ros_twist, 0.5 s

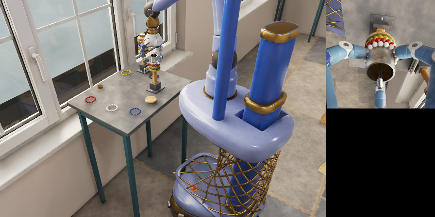R 391 126 968, 0 0 -100, 99 -16 0, 48, tips 0 -32 135, 28 16 135, -27 15 134. Base. Camera -609 891 1609, 62 -51 -60, -64 -76 -2

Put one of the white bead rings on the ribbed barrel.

twist: {linear: {x: 0.000, y: 0.000, z: -0.007}, angular: {x: 0.00, y: 0.00, z: 0.00}}
gripper: {position: 0.033}
thumb: {thumb_x: 0.000, thumb_y: 0.000, thumb_z: 0.000}
index: {index_x: 0.000, index_y: 0.000, index_z: 0.000}
middle: {middle_x: 0.000, middle_y: 0.000, middle_z: 0.000}
cmd_vel: {linear: {x: 0.000, y: 0.000}, angular: {z: 0.000}}
